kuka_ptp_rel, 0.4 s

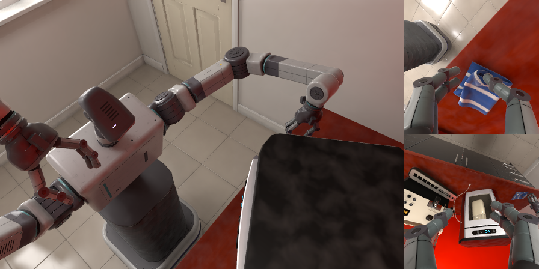R joints 167 46 -63 108 135 -115 -25, 339 -160 1362, 47 17 -87, -34 94 0, 69, tips 0 -44 146, 12 43 146, -12 43 147. L joints 136 79 -107 82 -80 108 47, 531 515 965, -10 -11 -99, 73 67 -15, 42, tips 0 30 146, 12 -29 147, -12 -29 147. Torso joints 128. Camera 763 -191 1868, -46 42 -78, 75 65 -9

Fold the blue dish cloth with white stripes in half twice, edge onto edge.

R: PTP_REL {A1 0.04, A2 -0.08, A3 0.00, A4 -0.05, A5 0.00, A6 -0.01, A7 0.04}
R: GRIP(69.5)
L: PTP_REL {A1 0.05, A2 2.26, A3 2.47, A4 7.43, A5 -6.66, A6 -5.80, A7 -16.06}
L: GRIP(29.1)
L: SET_thumb({thumb_x 0.0, thumb_y -9.5, thumb_z -1.9})
L: SET_index({index_x 0.0, index_y 7.8, index_z -1.4})
L: SET_middle({middle_x 0.0, middle_y 7.8, middle_z -1.4})
